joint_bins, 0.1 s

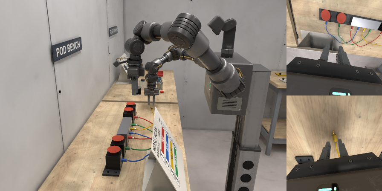R joints 98 51 -121 99 -65 2 32, 498 -406 50, -1 0 -100, -97 -25 1, 25. L joints 141 31 -128 99 -77 40 -32, 507 295 376, 0 0 -100, -2 -100 0, 28. Torso joints 829. Base. Camera 323 1368 733, 13 -94 -33, -99 -13 0

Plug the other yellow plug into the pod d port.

127 128 128 128 129 128 129 59 128 128 128 128 128 128 128 66 128 128 128 128
